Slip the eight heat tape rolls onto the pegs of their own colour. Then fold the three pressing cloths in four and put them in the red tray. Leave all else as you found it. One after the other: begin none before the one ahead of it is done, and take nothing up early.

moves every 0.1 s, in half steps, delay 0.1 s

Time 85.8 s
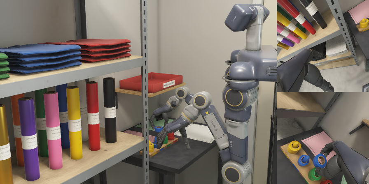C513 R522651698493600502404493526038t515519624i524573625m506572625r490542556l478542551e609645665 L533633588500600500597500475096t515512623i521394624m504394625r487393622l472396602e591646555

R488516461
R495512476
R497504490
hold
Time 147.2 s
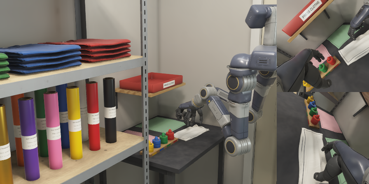C513 R581666762500600501405500467074t515502624i524591625m506591625r490541566l479539560e659641728 L560641700486598515567521429068t515495624i524412625m506412625r490460567l479461560e610646619

R487502481498466500500
R487502481498466500500
R487504481500468500500
R489504481500472500500
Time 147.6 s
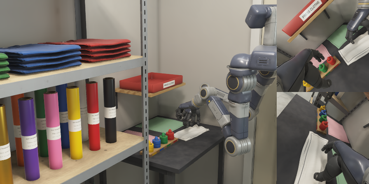C513 R578667758500600500417500445074t515502624i524591625m506591625r490541566l479539560e655638733 L560641700486598515567521429068t515495624i524412625m506412625r490460567l479461560e610646619

R491504483500476500500
R493502486500480502500
R495500490500486502500
R498500496500492500500
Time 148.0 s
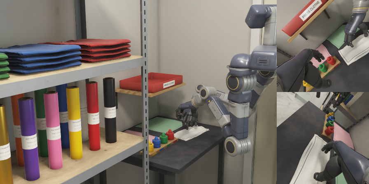C513 R576668755500600500427500431074t515502624i524591625m506591625r490541566l479539560e652637735 L560641700486598515567521429068t515495624i524412625m506412625r490460567l479461560e610646619

hold
R500498498
hold
R500500498
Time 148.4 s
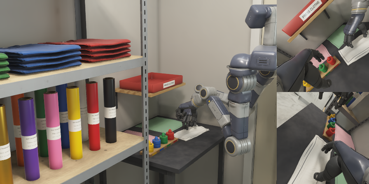C513 R575668755500600500429500429074t515502624i524591625m506591625r490541566l479539560e652636735 L560641700486598515567521429068t515495624i524412625m506412625r490460567l479461560e610646619

R498506498
R496510498
R496518498
R496524498
